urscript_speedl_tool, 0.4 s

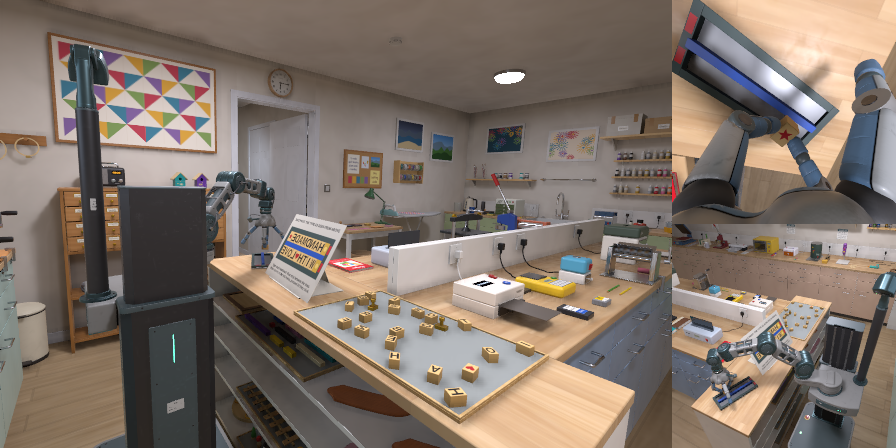R -360 335 1713, -1 100 -1, -8 1 100, 21, tips 0 -19 158, 113 0 146, 0 20 157, -113 0 146. Base. Camera 417, 0 13 99, 100 -3 0

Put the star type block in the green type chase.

speedl(in_tool([-0.016, 0.051, 0.025, -0.01, 0.01, -0.31]), a=5)
rq_move(246)
set_thumb([0.000, 0.000, 0.000])
set_index([0.000, 0.000, 0.000])
set_middle([0.000, 0.000, 0.000])
set_ring([0.000, 0.000, 0.000])
set_base([0.000, 0.000, 0.000])
